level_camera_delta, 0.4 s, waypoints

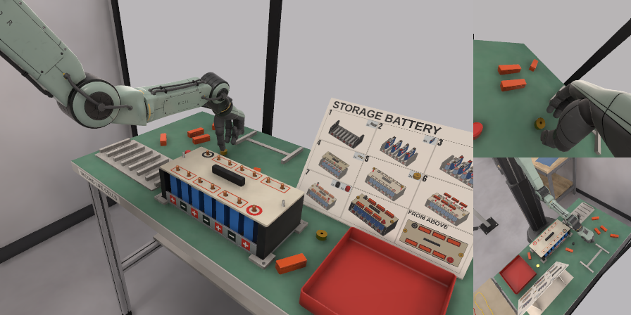R -26 504 990, 0 100 0, 42 0 91, 39, tips 19 27 149, 31 85 150, 8 85 150, -14 49 79. Base. Camera 1414, 1 49 87, 100 -2 0

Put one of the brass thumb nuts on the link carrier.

R491530503500500499494t500502500i500496500m500499500r500500500
